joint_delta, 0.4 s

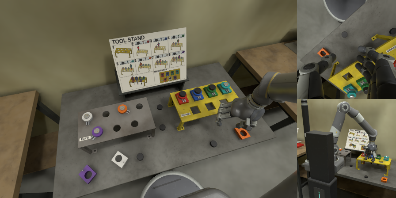R joints 25 16 -22 121 -3 52 -116, 377 -302 215, 2 2 -100, 66 75 2, 62, tips 0 -44 176, 30 41 178, 0 41 178, -30 41 178. Torso joints 758. Base. Camera 222 151 839, 52 -14 -84, -27 -96 0

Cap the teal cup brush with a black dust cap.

R538549531593598339482501t500500500i500500500m500500500r500500500 B500500500
